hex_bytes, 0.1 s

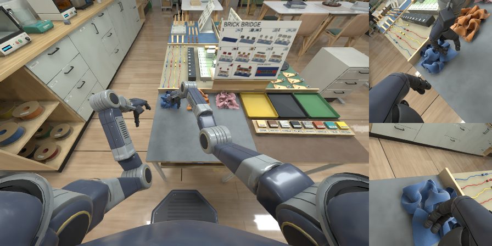R -57 604 579, 0 100 0, -58 0 81, 32, tips 15 23 124, 23 70 126, 6 70 125, -10 40 66, -21 39 60. L -216 502 402, 0 100 0, -30 0 -96, 96, tips 15 12 123, 23 -106 124, 6 -106 125, -10 -40 66, -22 -39 59. Base. Head 0 54. Camera 644, 0 81 58, 100 0 0

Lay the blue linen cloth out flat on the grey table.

7F67F881A800800800A9D800800800800800800800800800800800800800800800800800800800800800000800800800800800800800800800800800800800800800800800800800800
